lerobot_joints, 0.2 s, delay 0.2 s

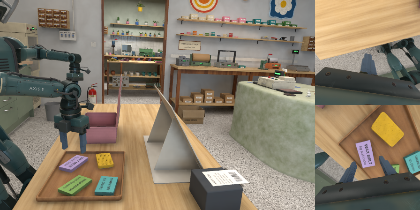R joints 86 66 -98 102 88 -75 -26, 449 -333 878, 3 6 -100, 88 -47 0, 67. L joints 85 88 -89 121 93 -84 6, 344 372 933, 0 -10 -100, -44 -89 9, 0. Torso joints 383. Base. Camera 595 -1142 1244, 18 95 -24, 98 -17 5
{"right_j1.pos": 85.6, "right_j2.pos": 65.9, "right_j3.pos": -97.6, "right_j4.pos": 101.6, "right_j5.pos": 87.7, "right_j6.pos": -75.4, "right_j7.pos": -26.1, "right_grip.pos": 61, "left_j1.pos": 85.2, "left_j2.pos": 87.8, "left_j3.pos": -88.8, "left_j4.pos": 120.7, "left_j5.pos": 92.8, "left_j6.pos": -84.0, "left_j7.pos": 6.2, "left_grip.pos": 0, "t1.pos": 383.2, "forward.pos": 0.0, "left.pos": 0.0, "turn_left.pos": 0.0}

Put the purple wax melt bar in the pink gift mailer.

{"right_j1.pos": 80.9, "right_j2.pos": 64.9, "right_j3.pos": -99.0, "right_j4.pos": 101.2, "right_j5.pos": 84.4, "right_j6.pos": -70.3, "right_j7.pos": -24.9, "right_grip.pos": 59, "left_j1.pos": 85.2, "left_j2.pos": 87.9, "left_j3.pos": -88.8, "left_j4.pos": 120.7, "left_j5.pos": 92.8, "left_j6.pos": -83.9, "left_j7.pos": 6.2, "left_grip.pos": 0, "t1.pos": 383.3, "forward.pos": -0.1, "left.pos": 0.1, "turn_left.pos": 0.0}
